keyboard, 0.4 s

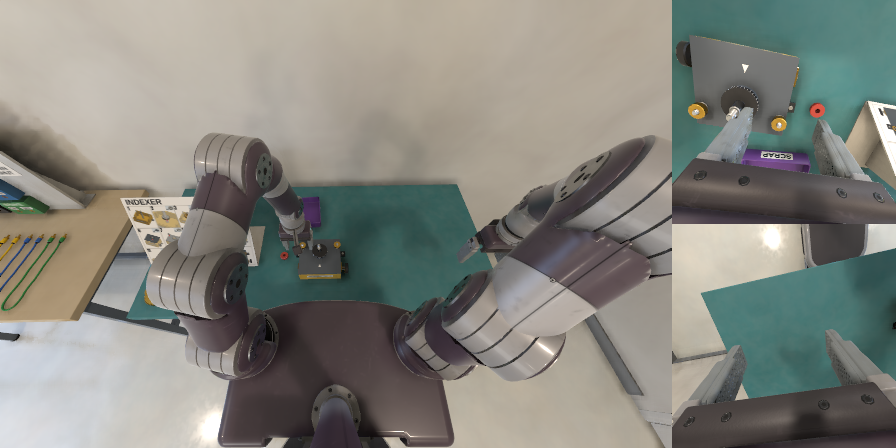R 391 556 255, 0 100 0, -100 0 0, 94. L -131 706 368, -2 100 0, -100 -2 -3, 72. Base. Head 0 57. Camera 861, 0 84 54, 100 0 0

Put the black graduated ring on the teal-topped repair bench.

R> d1 L> d58 f13 w14
